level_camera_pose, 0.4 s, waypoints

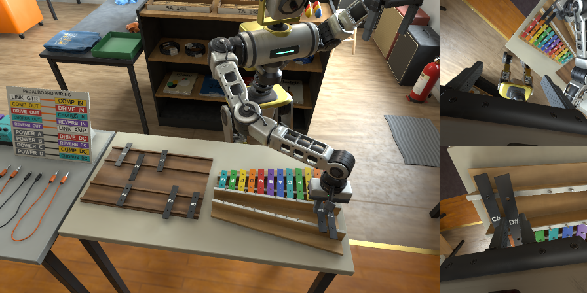R 313 763 493, 1 100 -1, -99 1 14, 21. L 437 315 750, 0 100 0, -94 0 -34, 110. Base. Camera 852, 0 70 71, 100 0 0
R578691373501600499401501514021 L609579437500600500406500466110 B500500500

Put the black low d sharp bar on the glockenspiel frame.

R578692373501600499401501514000
